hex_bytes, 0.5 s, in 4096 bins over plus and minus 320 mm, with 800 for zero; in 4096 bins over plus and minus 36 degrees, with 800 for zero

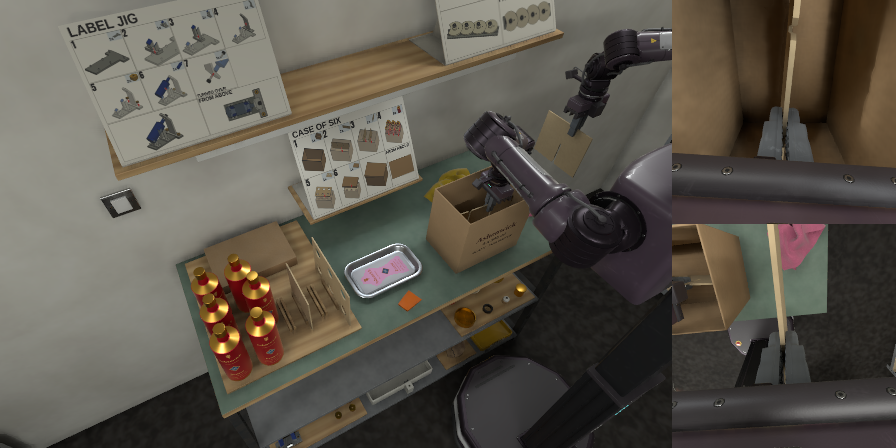R 686 790 1053, 0 100 0, 90 0 44, 3. L 473 1042 988, 0 100 0, -38 0 93, 3. Base. Camera 1214, -3 75 67, 100 4 0

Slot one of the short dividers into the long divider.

800800800800800800FFB8058108797F27FD72EFFA800800800
